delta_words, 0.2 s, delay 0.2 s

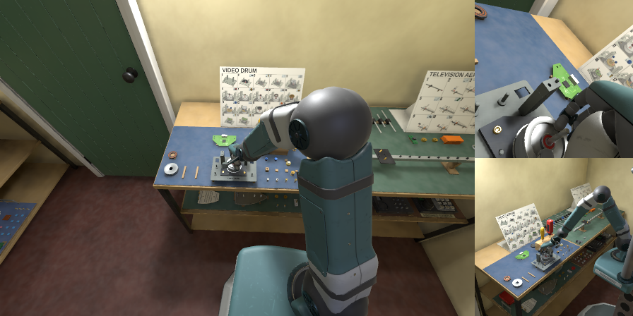R -14 673 480, -5 100 -4, -30 2 96, 16, tips 18 25 108, 17 68 107, 6 44 66. Base. Head 10 53. Camera 729, 0 80 60, 100 0 0

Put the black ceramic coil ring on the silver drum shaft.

R up 9 tipaway 0 open 1t499500499i500502500m500499508 E499500
